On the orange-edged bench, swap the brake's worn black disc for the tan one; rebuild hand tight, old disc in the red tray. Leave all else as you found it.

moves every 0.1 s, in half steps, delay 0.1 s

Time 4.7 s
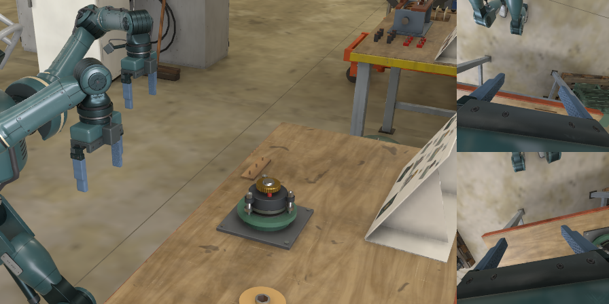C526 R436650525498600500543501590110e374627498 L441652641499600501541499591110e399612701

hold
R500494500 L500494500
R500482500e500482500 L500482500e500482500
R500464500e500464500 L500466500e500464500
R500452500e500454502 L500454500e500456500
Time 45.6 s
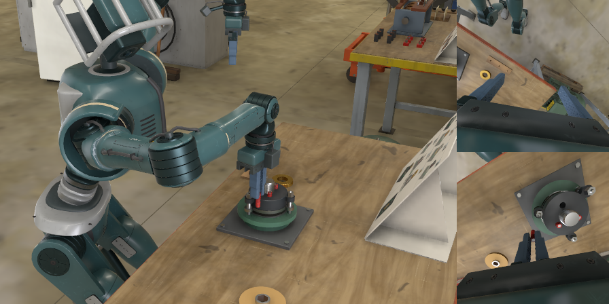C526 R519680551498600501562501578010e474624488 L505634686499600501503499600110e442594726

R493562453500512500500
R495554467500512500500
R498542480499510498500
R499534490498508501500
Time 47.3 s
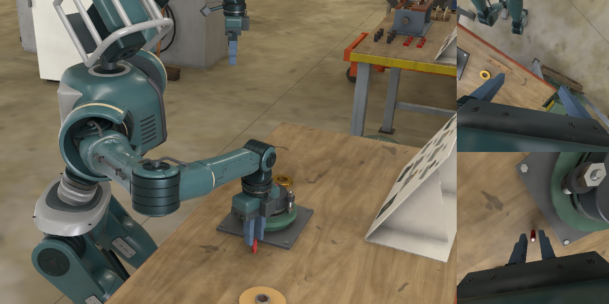C526 R517698541497600501571502570024e469632484 L505634686499600501503499600110e442594726

R509444516499544498500
R516436534500572500500
R526438557500586500500e543454540
R532444573500588500500
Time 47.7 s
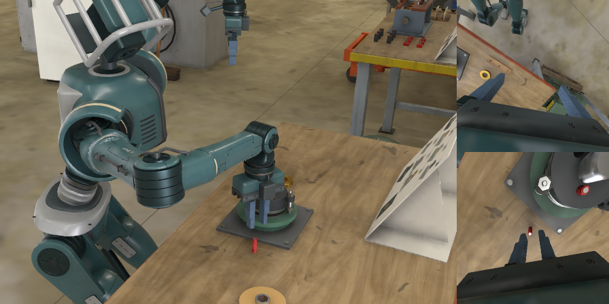C526 R519686545498600501590501544024e471627486 L505634686499600501503499600110e442594726

R536450586500588500500
R537460590500588500500
R536470589500590500500
R535480582500592500500e544466574
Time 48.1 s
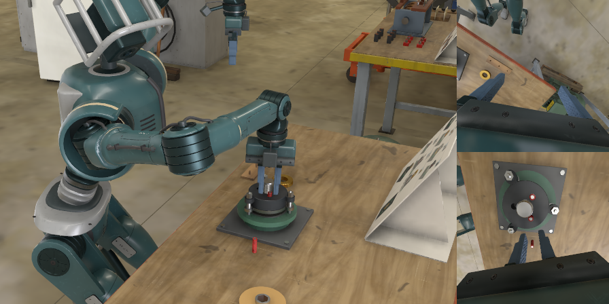C526 R528675565499600502596502471024e487616505 L505634686499600501503499600110e442594726

R524494561502584499500e529472557
R513506536500572497500
R506522516500548500500
R504532507500526500500
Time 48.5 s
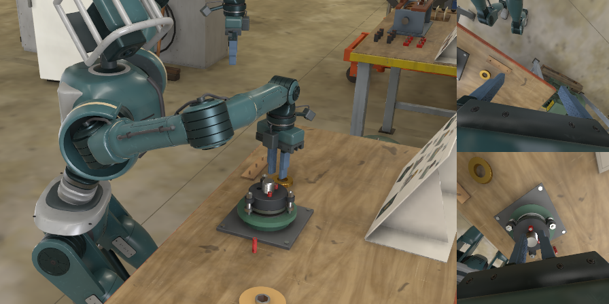C526 R532674576500600502567501425024e492612513 L505634686499600501503499600110e442594726

R501532504
R497528503500502500500
R497524500
R499520498
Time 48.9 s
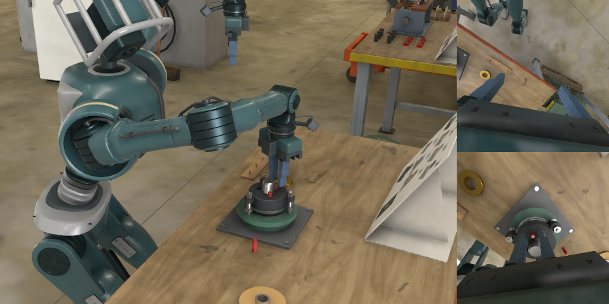C526 R532680577500600502557501418024e493614514 L505634686499600501503499600110e442594726

hold
hold
R500500500
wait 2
R500500500500500500476
hold
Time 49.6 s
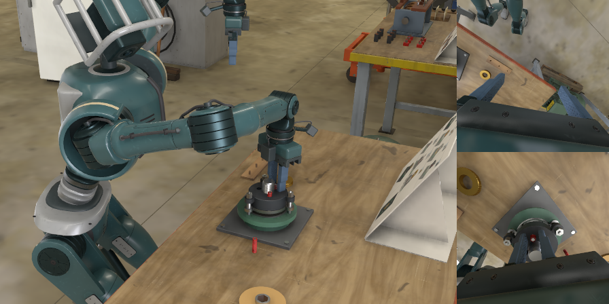C526 R532683577500600502557501418024e494615514 L505634686499600501503499600110e442594726

hold
hold
hold
hold
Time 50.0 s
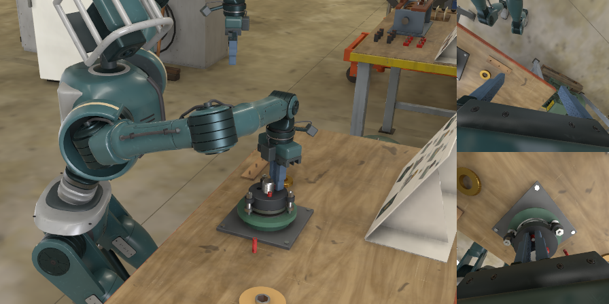C526 R532683577500600502557501418010e494615514 L505634686499600501503499600110e442594726

R500490500
R503472500
R502464499
R500468500
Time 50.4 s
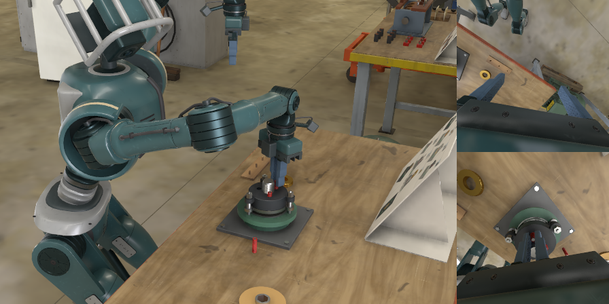C526 R533678577500600502557501418010e493614514 L505634686499600501503499600110e442594726

R500480500
R500492500
hold
hold
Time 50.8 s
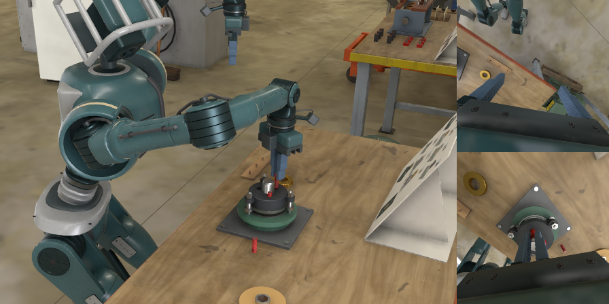C526 R533675577500600502557501418010e492613514 L505634686499600501503499600110e442594726

R500478500
R499456498502502499500
R492450488500508500500
R480460475500514500500
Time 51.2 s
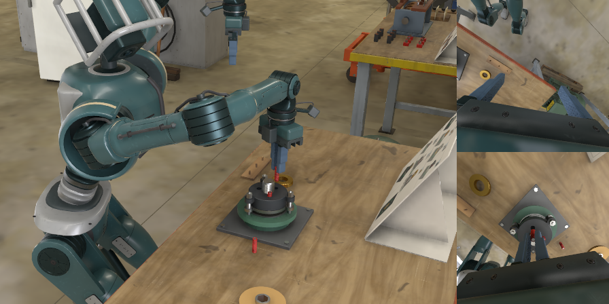C526 R532669576501600503556501417010e491611514 L505634686499600501503499600110e442594726

R462484454500518500500e460488455
R445512434500520500500e447500434
R438532427500518500500
R439542431498516501500
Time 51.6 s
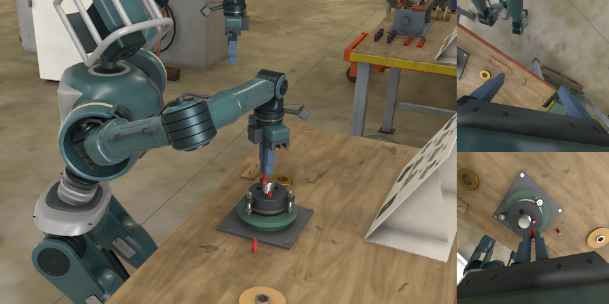C526 R523668565502600503544501410010e483609504 L505634686499600501503499600110e442594726

R445556434498516501500
R450568437498514501500
R458572446500514503500
R470568460500512500500
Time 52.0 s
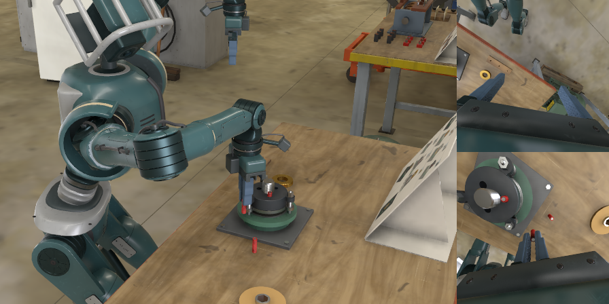C526 R510683549501600502532502405010e469619487 L505634686499600501503499600110e442594726

R480560475500510500500
R488552486500508500500e492516491
R493540492500506500500
R497528497500504500500
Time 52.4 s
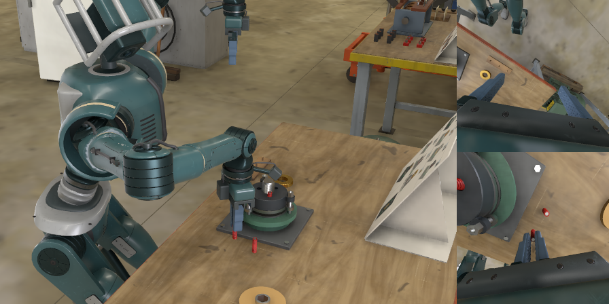C526 R507695545501600502526501404010e466624484 L505634686499600501503499600110e442594726

R499520498
R500516500
R500510500
hold
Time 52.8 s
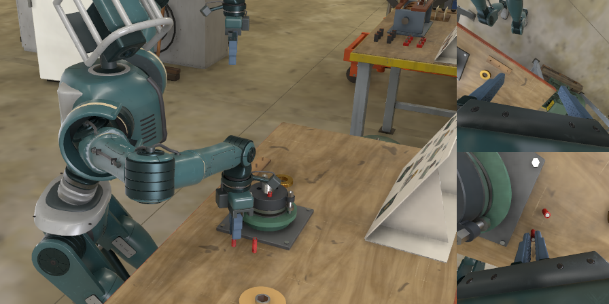C526 R507698545501600502525502403010e467625484 L505634686499600501503499600110e442594726

hold
R500502500500500500514
hold
hold
hold
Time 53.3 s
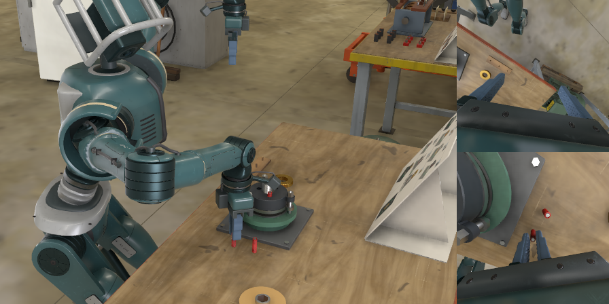C526 R507698545501600502525502403023e467625484 L505634686499600501503499600110e442594726

hold
hold
R500486500500504500500
R498464501500512500500
R505442509500534500500
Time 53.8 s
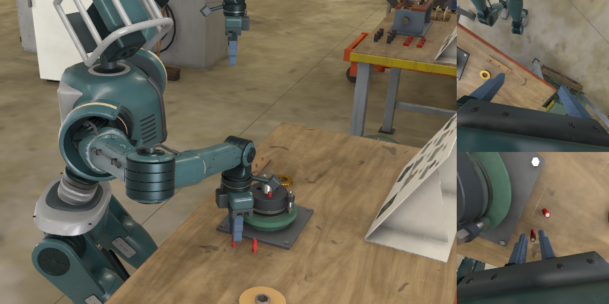C526 R507697545501600502524502403024e467625484 L505634686499600501503499600110e442594726

R519430521500568500500e512460519
R536424538500594500500e532446539
R553424557498608501500e550440557
R563436565498612501500e557440570
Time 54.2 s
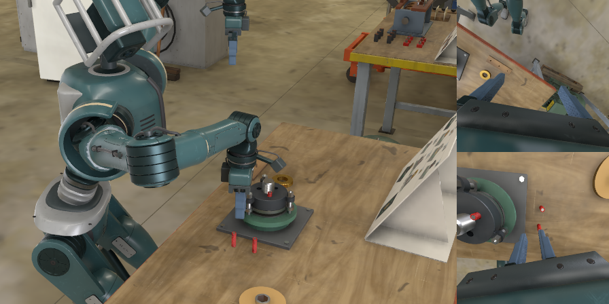C526 R512681551502600501468502405024e472614492 L505634686499600501503499600110e442594726

R564456566500612500500
R556478555500606500500
R542496538500594500500
R527512522502574499500
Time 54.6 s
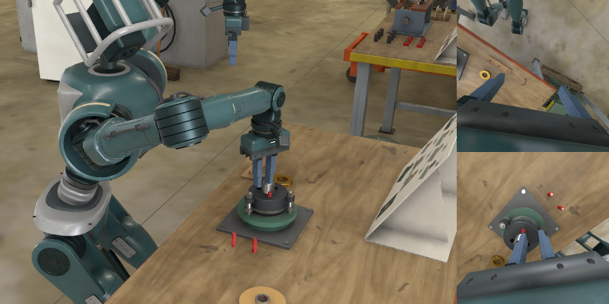C526 R525672565501600498409500459024e482605506 L505634686499600501503499600110e442594726

R514526509502552499500
R504534502500530500500
R499532498
R497528497
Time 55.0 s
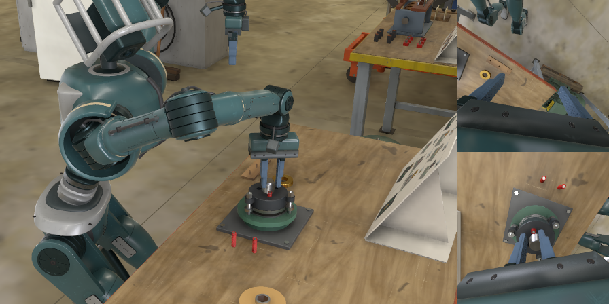C526 R527677567501600498400501491024e484606507 L505634686499600501503499600110e442594726

R499524498
R499518498e501500502
hold
hold
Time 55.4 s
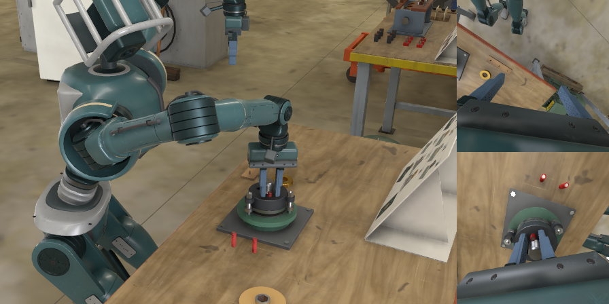C526 R527682566501600498400501492024e485607507 L505634686499600501503499600110e442594726

hold
R500500500500500500476
hold
hold
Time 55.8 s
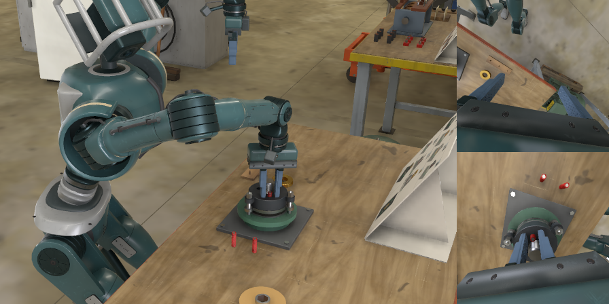C526 R527683566501600498400501492018e485607507 L505634686499600501503499600110e442594726

hold
R500496500
R500482500
R500466500
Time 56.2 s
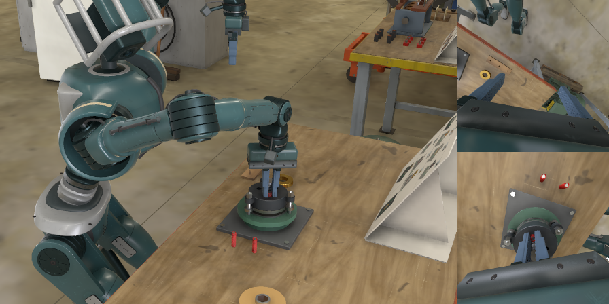C526 R527682566501600498400501492010e485607507 L505634686499600501503499600110e442594726

R497466500
R497474500
R500486500
hold
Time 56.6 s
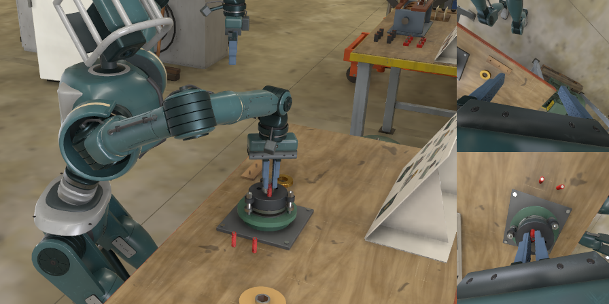C526 R527676566501600498400501492010e483605507 L505634686499600501503499600110e442594726

hold
hold
R500478500
R502458499
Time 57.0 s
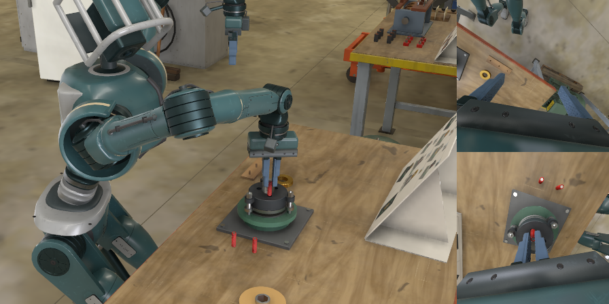C526 R527673566501600498400501492010e483604507 L505634686499600501503499600110e442594726

R502458485
R502474466
R505508442
R510544424
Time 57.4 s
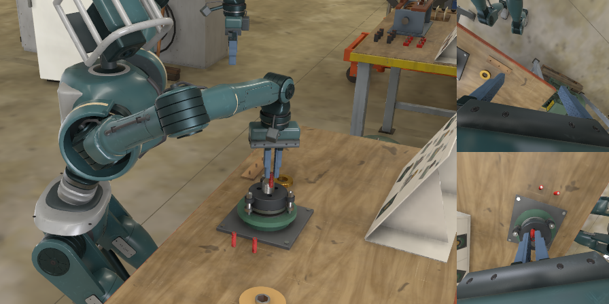C526 R527668561501600499400501492010e480603505 L505634686499600501503499600110e442594726

R511564418
R509570423499500498500
R509566431
R508558440e486542469
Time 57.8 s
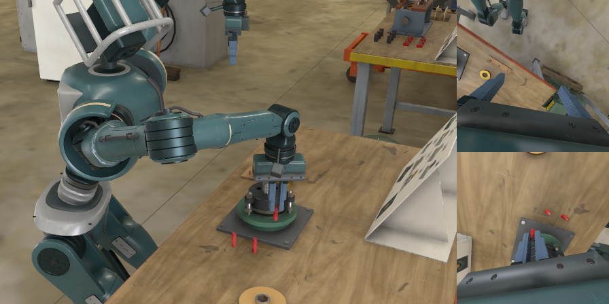C526 R529683542501600498400501492010e474614493 L505634686499600501503499600110e442594726

R507552451e487538474
R502550463
R500540476
R499530487
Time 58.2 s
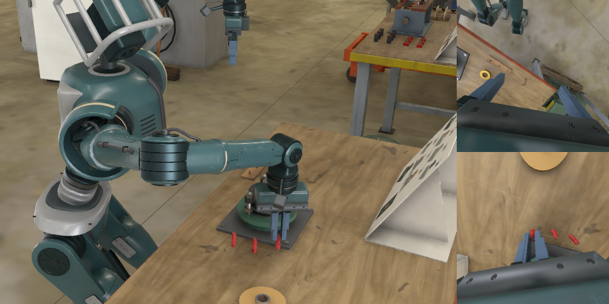C526 R530693534501600498400501492010e473619489 L505634686499600501503499600110e442594726

R500522494
R502518499
hold
hold
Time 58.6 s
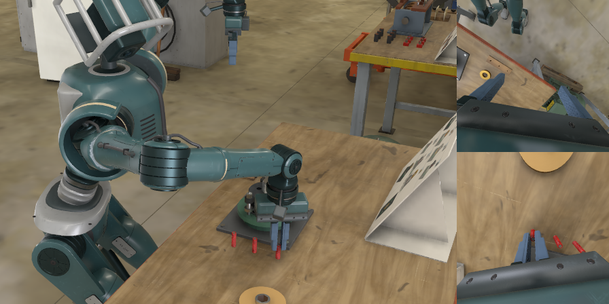C526 R530698533502600498400501492010e473622489 L505634686499600501503499600110e442594726

hold
R498500501500500500515
R500500500500500500514
R500500500
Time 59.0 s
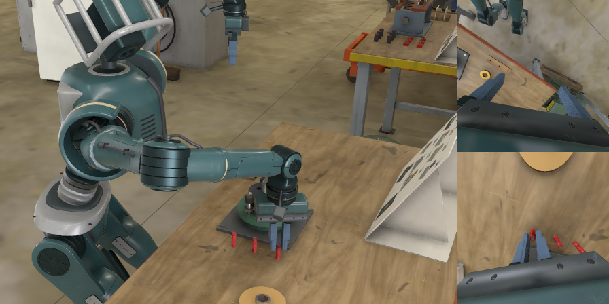C526 R530698533502600498400502492019e473622489 L505634686499600501503499600110e442594726

hold
R500488500
R501468502
R504448520
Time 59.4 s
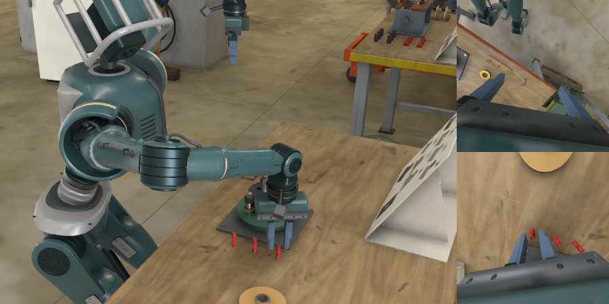C526 R530696533502600498400501492024e473622489 L505634686499600501503499600110e442594726

R511436549
R518438575
R525448592
R525458595e551466567
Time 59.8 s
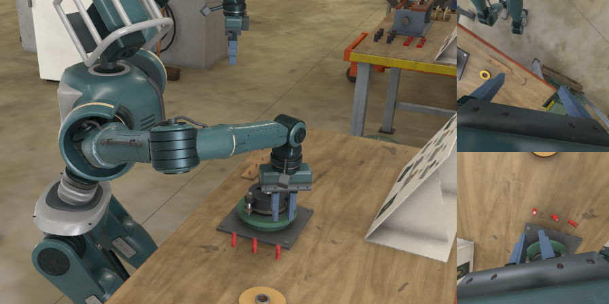C526 R534681548502600498400502492024e480614498 L505634686499600501503499600110e442594726

R523468586e544470565
R518478575
R513496563
R511512543
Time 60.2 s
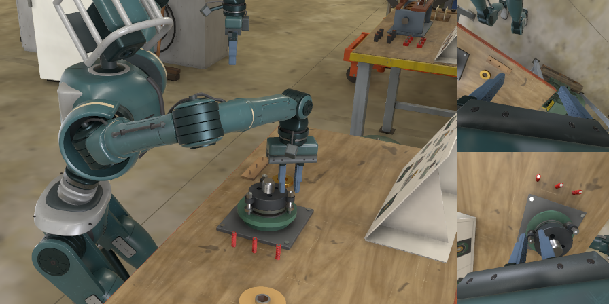C526 R538677565501600498400501492024e489610510 L505634686499600501503499600110e442594726

R506522519
R503526503
R500524497
R499516498
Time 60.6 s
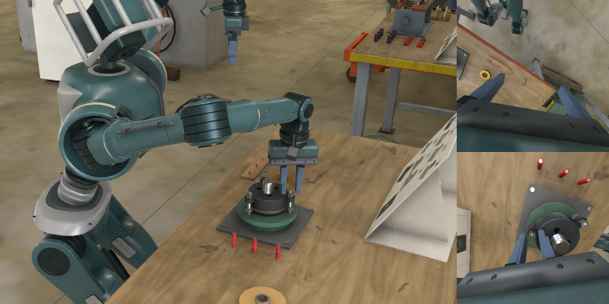C526 R539681567502600498400501492024e491611512 L505634686499600501503499600110e442594726

hold
hold
hold
R500500500500500500476
hold
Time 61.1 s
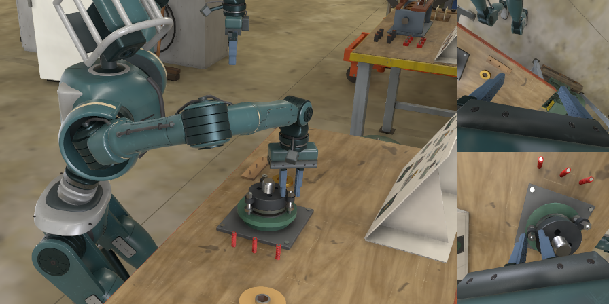C526 R539683567502600498400501492024e491612512 L505634686499600501503499600110e442594726

hold
hold
hold
hold
R499500498498476501500
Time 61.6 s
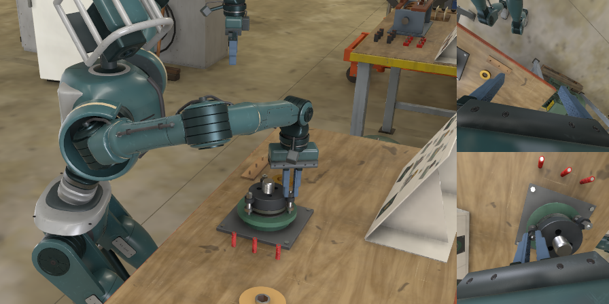C526 R539683567502600498400502492012e491612512 L505634686499600501503499600110e442594726

R500500497498432501500
R500500497500400500500
R502500496501392502500
R503500497500392500500e502512496
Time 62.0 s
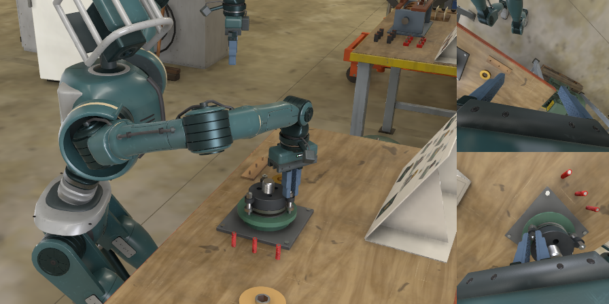C526 R539683567502600500426501433012e492616510 L505634686499600501503499600110e442594726

R503500497500392500500
R503500497500392500500
R504500499500392500500
R504500499500392497500
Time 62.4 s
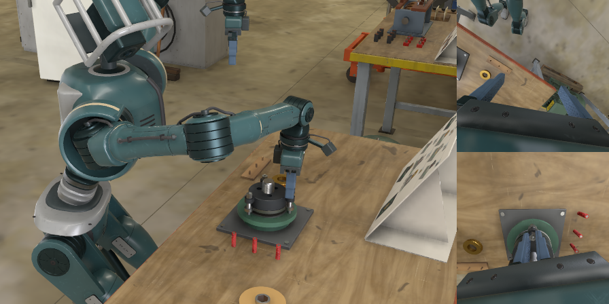C526 R539683567501600501489501401012e492618510 L505634686499600501503499600110e442594726

R506498500502392499500e500510494
R506498500502392499500
R506498500502392499500
R506498500502392499500
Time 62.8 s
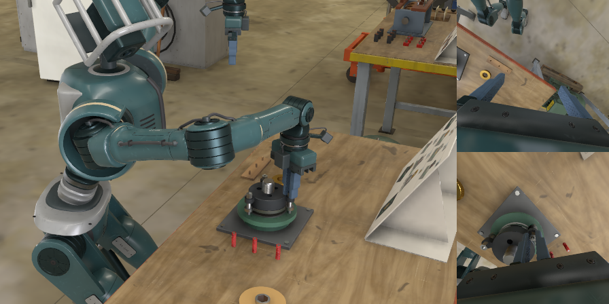C526 R540683567500600502565501424012e493621509 L505634686499600501503499600110e442594726

R504498502502392499500e502508499
R504498502502392499500
R504498502502390499500
R503498503502390499500
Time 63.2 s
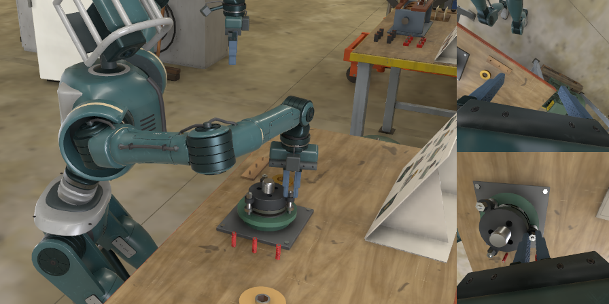C526 R540683567498600501600502507012e493624508 L505634686499600501503499600110e442594726

R503498503502392499500e500508497
R501498502501392502500
R500498503501392502500
R501498502500392500500e500508497
